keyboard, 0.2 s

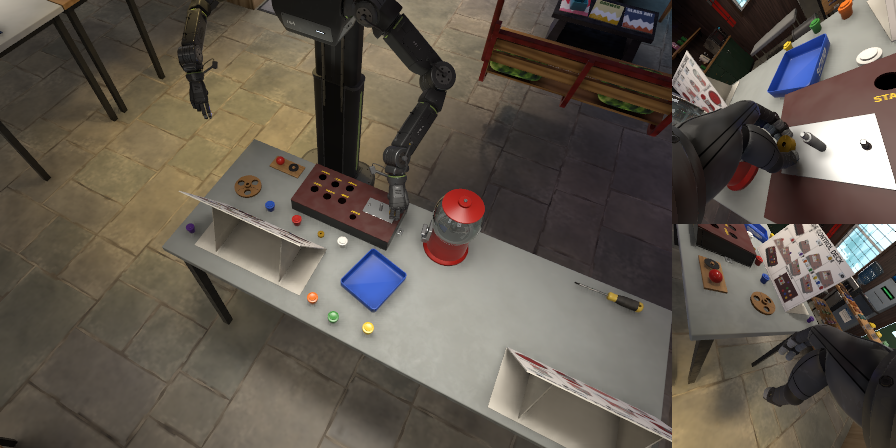R -489 1137 1237, 0 100 0, 21 0 -98, 50, tips 13 8 104, 20 71 106, 5 71 105, -8 34 56, -18 33 50. L 196 1216 820, 0 100 -1, -11 1 99, 18, tips 14 -25 104, 20 -55 105, 5 -56 105, -8 -34 52, -17 -33 47. Base. Camera 2090, 0 84 54, 100 0 0

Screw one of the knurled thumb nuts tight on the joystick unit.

R> d1 L> e15 j1 x17 thumb 0 -3 -1 index 0 2 -1 ring 0 0 -1 little -1 0 -1
